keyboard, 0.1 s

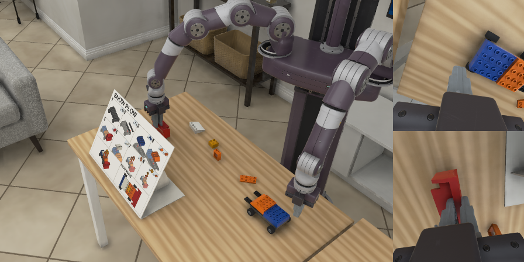R -150 1085 1369, -1 100 0, -82 -1 -57, 11. L 353 1067 881, 0 100 0, -82 1 57, 0. Base. Camera 1159, 1 63 77, 100 -1 0

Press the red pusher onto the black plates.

R> d8 r24 s7 e2 x3 L> a16 f1 w4 e5
